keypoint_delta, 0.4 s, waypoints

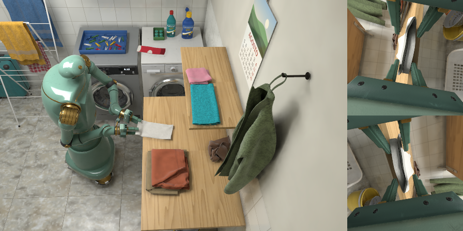R -215 1576 1049, 98 17 11, 17 -98 2, 41. L -202 1582 1134, 90 18 -39, -16 98 8, 32. Base. Camera 2450, 3 80 60, 100 -3 0

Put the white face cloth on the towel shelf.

R490507500505474501496527500 L492504501503480499497519502 B500500500
